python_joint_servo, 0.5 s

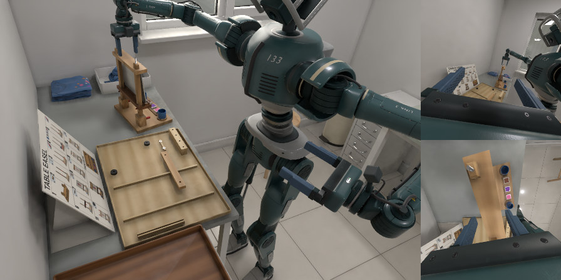R joints 119 87 -106 84 -90 103 -99, 375 -573 345, 0 0 -100, -99 -11 0, 62. L joints 87 114 -99 108 8 78 -103, 301 380 442, 34 -93 14, -94 -35 0, 110. Torso joints 497. Base. Camera 750 706 876, -43 -66 -61, -86 51 6
right.servo_j([2.081, 1.512, -1.854, 1.461, -1.564, 1.804, -1.734])
right.gripper.move(0.062)
left.servo_j([1.526, 1.996, -1.730, 1.878, 0.141, 1.365, -1.803])
left.gripper.move(0.110)
torso.move(0.497)
base.move(0.000, 0.000, 0.000)

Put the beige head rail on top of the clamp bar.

right.servo_j([2.124, 1.562, -1.801, 1.558, -1.568, 1.897, -1.683])
right.gripper.move(0.053)
left.servo_j([1.526, 1.997, -1.729, 1.878, 0.142, 1.366, -1.802])
